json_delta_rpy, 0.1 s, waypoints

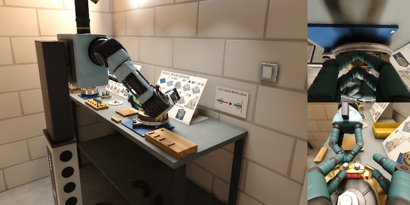R 435 15 116, -5 90 -43, 100 6 0, 54, tips 19 -35 131, 19 35 131, -19 35 132, -19 -34 131. L 402 65 84, 4 -76 -64, 100 5 0, 0, tips 19 4 131, 19 -7 132, -19 -7 131, -19 4 130. Base. Camera -308 -1103 527, 54 79 -29, 82 -57 0

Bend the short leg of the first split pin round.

{"right": {"position": {"x": -2.7, "y": 2.0, "z": -0.5}, "rotation": {"roll": 0.1, "pitch": 0.0, "yaw": -0.1}, "thumb": {"thumb_x": 0.0, "thumb_y": 0.7, "thumb_z": 0.2}, "index": {"index_x": 0.0, "index_y": 0.3, "index_z": 0.0}, "middle": {"middle_x": 0.0, "middle_y": -0.9, "middle_z": 0.0}, "ring": {"ring_x": 0.0, "ring_y": -20.0, "ring_z": -1.0}}, "left": {"position": {"x": -0.9, "y": -0.3, "z": -2.3}, "rotation": {"roll": 0.1, "pitch": -0.1, "yaw": -0.6}, "thumb": {"thumb_x": 0.0, "thumb_y": -10.9, "thumb_z": -6.0}, "index": {"index_x": 0.0, "index_y": 17.4, "index_z": -9.4}, "middle": {"middle_x": 0.0, "middle_y": 16.2, "middle_z": -8.2}, "ring": {"ring_x": 0.0, "ring_y": -14.4, "ring_z": -7.3}}, "base": {"forward": -0.1, "left": 0.3, "turn_left": 0.1}}
